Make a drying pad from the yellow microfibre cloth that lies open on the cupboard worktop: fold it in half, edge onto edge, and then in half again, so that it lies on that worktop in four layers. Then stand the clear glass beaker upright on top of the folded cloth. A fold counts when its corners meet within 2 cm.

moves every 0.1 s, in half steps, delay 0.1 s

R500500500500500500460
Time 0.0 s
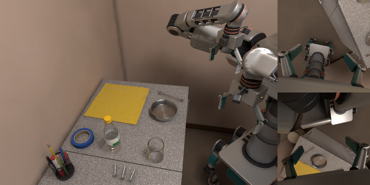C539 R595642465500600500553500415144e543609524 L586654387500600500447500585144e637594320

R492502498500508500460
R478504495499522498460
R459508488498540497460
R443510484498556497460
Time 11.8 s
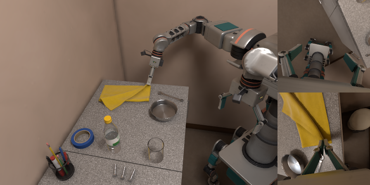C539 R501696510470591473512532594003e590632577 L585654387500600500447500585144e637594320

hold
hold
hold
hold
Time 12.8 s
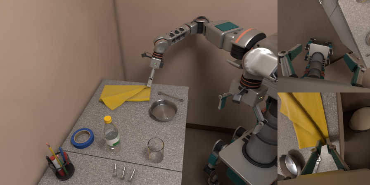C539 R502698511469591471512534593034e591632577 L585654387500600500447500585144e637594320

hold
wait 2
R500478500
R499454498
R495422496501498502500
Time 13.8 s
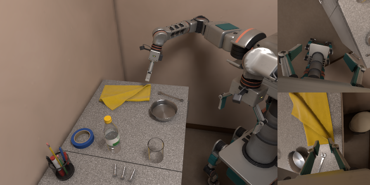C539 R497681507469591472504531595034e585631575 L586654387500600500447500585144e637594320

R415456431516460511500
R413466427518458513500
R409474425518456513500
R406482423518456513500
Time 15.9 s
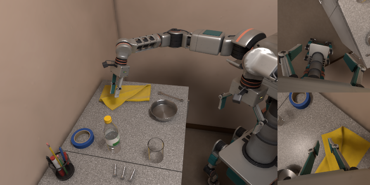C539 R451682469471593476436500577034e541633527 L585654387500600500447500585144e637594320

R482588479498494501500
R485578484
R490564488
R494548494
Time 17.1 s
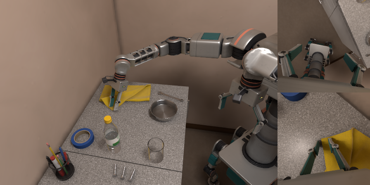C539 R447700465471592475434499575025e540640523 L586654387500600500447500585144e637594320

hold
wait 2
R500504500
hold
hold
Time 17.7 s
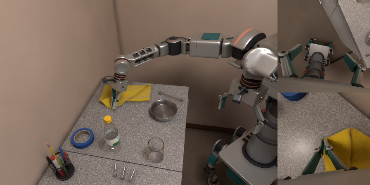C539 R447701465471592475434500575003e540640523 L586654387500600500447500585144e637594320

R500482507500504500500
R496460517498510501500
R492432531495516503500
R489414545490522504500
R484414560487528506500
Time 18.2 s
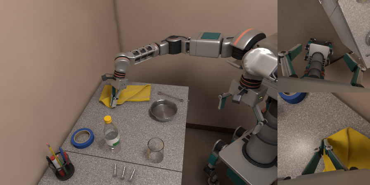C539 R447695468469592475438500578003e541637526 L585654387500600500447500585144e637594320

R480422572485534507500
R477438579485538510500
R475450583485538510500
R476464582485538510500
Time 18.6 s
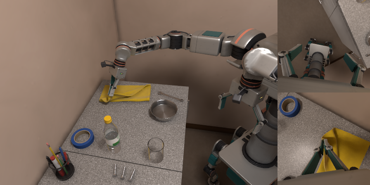C539 R443683479461588475453504588003e544635534 L585654387500600500447500585144e637594320

R473474581485538510500
R475484580485538510500
R475492583485538510500
R476500584485540510500
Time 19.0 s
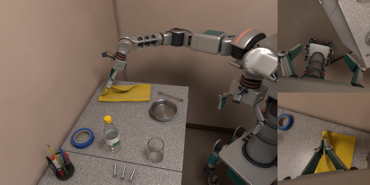C539 R439679492451584477472510595003e548635541 L585654387500600500447500585144e637594320

R474508585485538510500
R472520587485538510500
R472532589485538510500
R473550588487534509500
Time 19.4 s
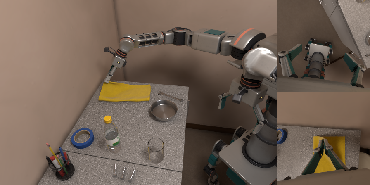C539 R435680505443580481491517598003e552637547 L585654387500600500447500585144e637594320

R475562583489530509500
R479570568493520507500
R485570550495512503500
R488564536497506502500
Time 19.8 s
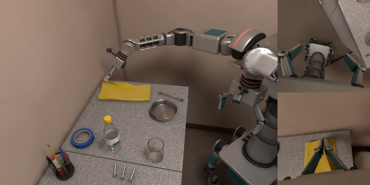C539 R431690517437576485505523597003e554640549 L585654387500600500447500585144e637594320

R492556524
R495538515
hold
R499508503
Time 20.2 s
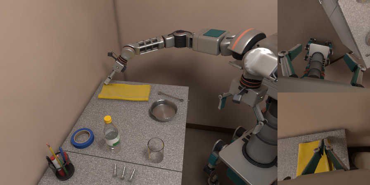C539 R430698521436575485506524597003e554642549 L585654387500600500447500585144e637594320

hold
hold
R500500500500500500531
R500500500
hold
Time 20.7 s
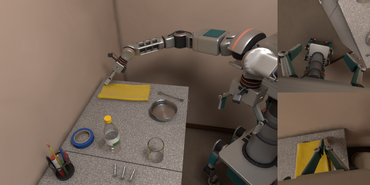C539 R430698521436575485506524597003e554642549 L585654387500600500447500585144e637594320

hold
hold
hold
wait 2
R509482499
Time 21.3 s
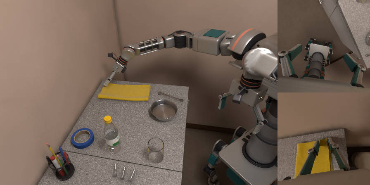C539 R430698522436575485506524597035e554642549 L585654387500600500447500585144e637594320

R519460497502500499500
R536432493502496499500
R550416489505490497500
R565414482511474491500
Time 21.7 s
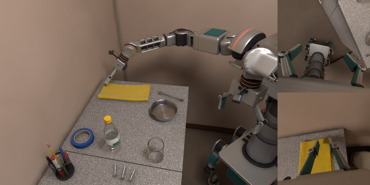C539 R435690521437576485505523597035e557639553 L585654387500600500447500585144e637594320

R574422474517458486500
R578436469521444482500
R578448467525436479500
R576458466526434478500
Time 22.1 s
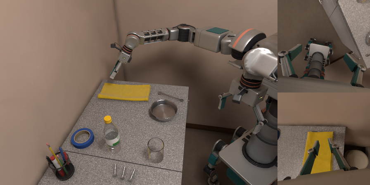C539 R446679517447582479482513597035e560635556 L586654387500600500447500585144e637594320

R576464466526432478500
R577468465526432478500
R582472464526432478500
R585480462526434478500
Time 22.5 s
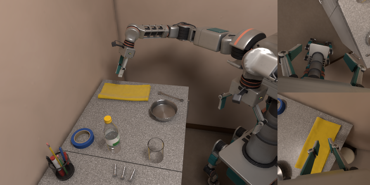C539 R458674512465590476449503586034e559633555 L585654387500600500447500585144e637594320

R590486462526434478500
R596496457528432477500
R602502456528432477500
R607510453528432477500
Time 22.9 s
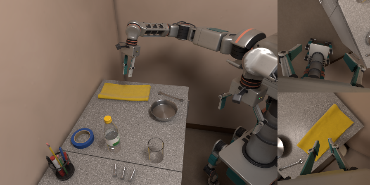C539 R473672505483597481422499563035e557631553 L585654387500600500447500585144e637594320

R610518453526434478500
R609520454526438478500
R602520459523442480500e493488493
R586518464520450483500
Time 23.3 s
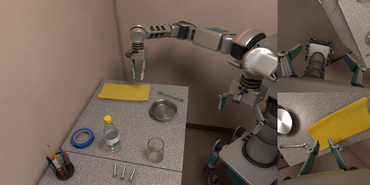C539 R489675498498600492406500533035e557630552 L585654387500600500447500585144e637594320

R570514472516460485500
R545510481511474491500
R522506490506486494500
hold
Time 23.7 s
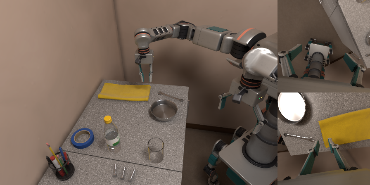C539 R498677495504600499401504516035e556629551 L585654387500600500447500585144e637594320

hold
hold
R502518503500500504506
R504538507501500509500
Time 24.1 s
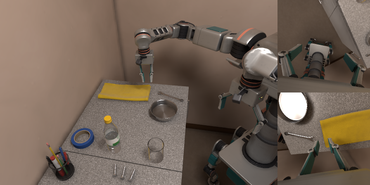C539 R498677495504600500401504515035e556629551 L585654387500600500447500585144e637594320

R507564515502500515500
R506580517502500518500
R505588516501500516500
R503586512500500512500
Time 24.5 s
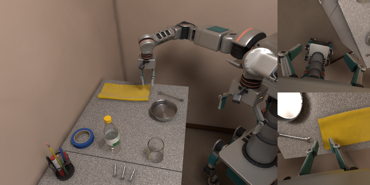C539 R499688497496600501401496515041e560632556 L585654387500600500447500585144e637594320

R502574506500500507500
R500562504
R501546502
R500532500
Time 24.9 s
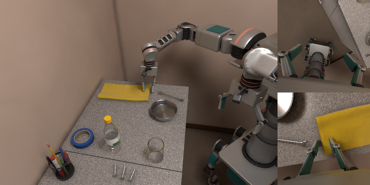C539 R499699498493600501401493515041e562634558 L585654387500600500447500585144e637594320

R500518500
hold
R500506500
hold
hold
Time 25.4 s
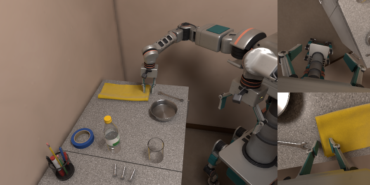C539 R499701498492600501402492516040e562634558 L586654387500600500447500585144e637594320

hold
R500504500500500500460
hold
hold
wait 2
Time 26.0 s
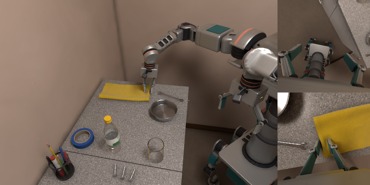C539 R499701498492600501402492516006e562634558 L586654387500600500447500585144e637594320

hold
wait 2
R498480501
R497454502
R491418501501500497500
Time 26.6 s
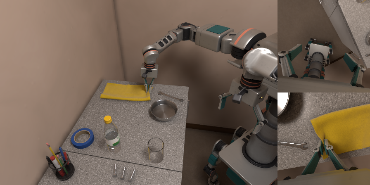C539 R499700498492600501402492516006e562634558 L585654387500600500447500585144e637594320

R488390500501498497500
R481370500500496493500
R472364504501496490500
R450374508500496488500
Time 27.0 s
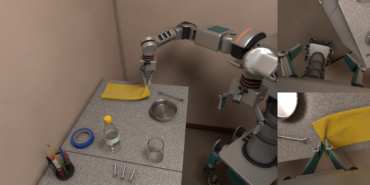C539 R497683498494600501401494515006e560631556 L586654387500600500447500585144e637594320

R428396513501496490500
R405440518501496497500
R391484522e456476438 Le500502500
R396514523502498506500
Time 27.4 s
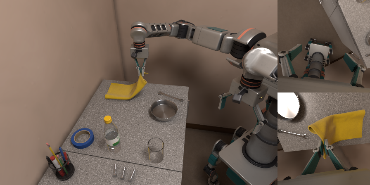C539 R486668500499600500401499513005e552626546 L585654387500600500447500585144e637594320

R410524522503500508500
R440520514
R468512509
hold
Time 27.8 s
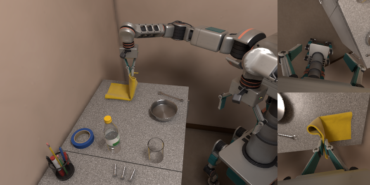C539 R473671503497600501401497513005e548625540 L585654387500600500447500585144e637594320

hold
hold
hold
R500500500500498500500
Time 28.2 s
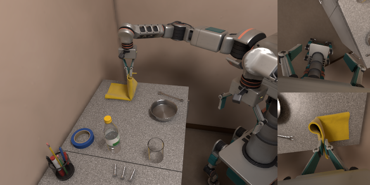C539 R472671504495600501401495512005e548625540 L585654387500600500447500585144e637594320

hold
hold
R477504501500500504500
R453510501501500509500
R424520504501500513500
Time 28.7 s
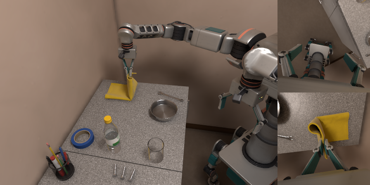C539 R469671504494600501401494512005e547625538 L586654387500600500447500585144e637594320

R406530505502498518500
R398544508501498521500
R398558508502500522500
R408568509502500522500
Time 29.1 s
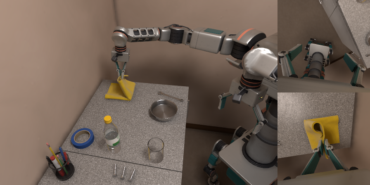C539 R454677505486599501402486511005e542627530 L586654387500600500447500585144e637594320

R423576509502500518500
R439574508
R452570507
R463562505502500506500
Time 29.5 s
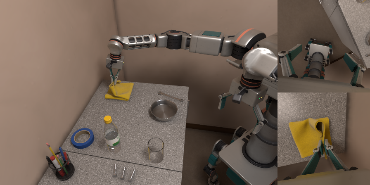C539 R444689506479598502403479511005e539632522 L585654387500600500447500585144e637594320

R472554504
R481538503
hold
hold
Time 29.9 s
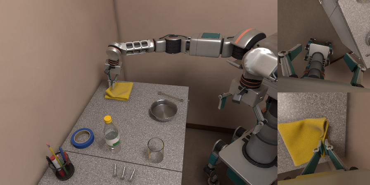C539 R440696506478597503403478511005e538635517 L585654387500600500447500585144e637594320

hold
hold
R500500500500500500524
hold
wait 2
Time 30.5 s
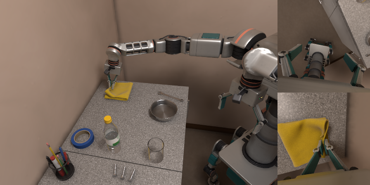C539 R440696507478597503403478511016e538635517 L585654387500600500447500585144e637594320

hold
hold
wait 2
R503478501500500500540
R506452498500500500540
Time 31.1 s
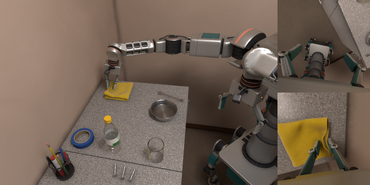C539 R440696506478597503403477511030e538635517 L585654387500600500447500585144e637594320

R512418497500500500540
R519398493500500500540
R530388473497504499540
R541394450496508498534
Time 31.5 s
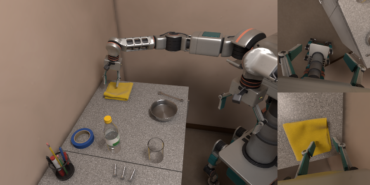C539 R442684506477597503403477511077e539629521 L585654387500600500447500585144e637594320

R554420421493514497500
R563450398493516497500
R568478380492518495500
R571490374492520495500
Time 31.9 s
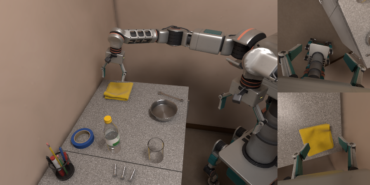C539 R450671493478598501404478519107e540625525 L586654387500600500447500585144e637594320

R572496371490520495500
R572498368490520495500
R571500369490520495500
R571500369490522495500e485512462
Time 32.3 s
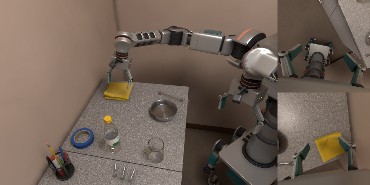C539 R461670473480598499407481530107e540626523 L586654387500600500447500585144e637594320

R571500369490522495500e484512456
R571498369490520495500e485516450
R572498371490520495500e484510446
R572496371490520495500e486510440
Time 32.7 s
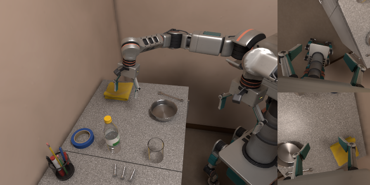C539 R472670453481598496411485542107e537628515 L585654387500600500447500585144e637594320

R572500371491520496500
R569500370491520496500
R569500370491520496500
R571498369491520496500
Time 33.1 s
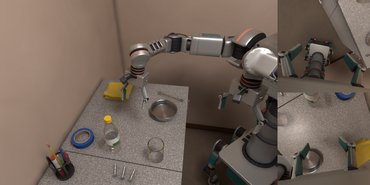C539 R483670432483598494416489552107e535629505 L585654387500600500447500585144e637594320

R571496369491520496500
R571498369491520496500
R569498370491520496500e501500412
R568498373490520495500e504500414
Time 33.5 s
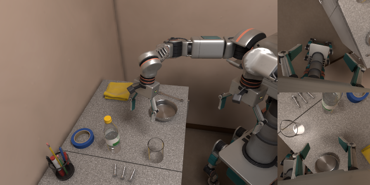C539 R494670412484598491422493562107e534630491 L585654387500600500447500585144e637594320

R565498383491518496500
R559498391491518496500
R551498406492514498500
R544498420492512498500e509490444
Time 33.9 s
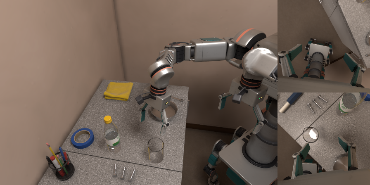C539 R504669393485598488429497570107e536630478 L585654387500600500447500585144e637594320

R530500447494508499500
hold
hold
R501500497
